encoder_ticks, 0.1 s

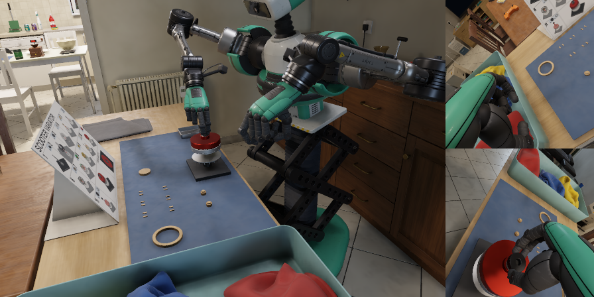R joints 134 40 -120 123 99 -35 13, 426 5 160, -1 0 -100, 42 91 0, 24, tips 15 27 124, 23 65 125, 7 67 125, -10 40 58, -21 40 53. L joints 106 91 -75 108 98 -72 -2, 489 399 260, 0 0 -100, -94 34 0, 20, tips 17 -22 106, 17 -71 108, 6 -44 74, -10 -40 66, -21 -39 59. Torso joints 177. Base. Camera 913 921 572, -47 -78 -43, -84 54 -6
3575,2502,686,3443,3175,1652,2201,24,15,27,124,23,65,125,7,67,125,-10,40,58,-21,40,53,3258,3087,1198,3275,3159,1233,2020,20,17,-22,106,17,-71,108,6,-44,74,-10,-40,66,-21,-39,59,177,0,0,2048

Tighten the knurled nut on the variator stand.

3606,2476,680,3501,2941,1586,2630,9,16,35,123,23,61,124,6,60,123,-10,41,57,-21,41,52,3258,3087,1199,3276,3158,1232,2022,20,17,-22,106,17,-71,108,6,-43,73,-10,-40,66,-21,-39,59,177,0,0,2048
